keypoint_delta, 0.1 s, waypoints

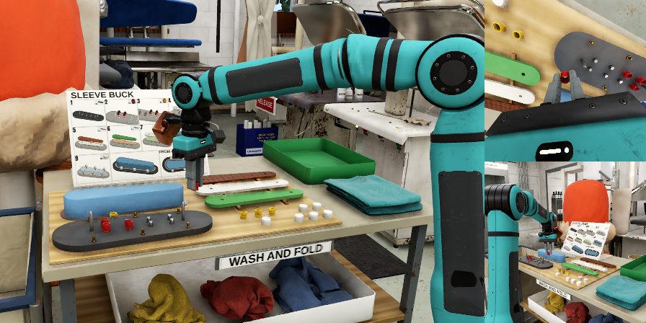R -99 379 1070, 1 100 0, -55 1 -84, 17. Base. Camera 490, 1 29 96, 100 -4 0

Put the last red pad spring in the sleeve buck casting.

R387526446495500494502499506 B501500499
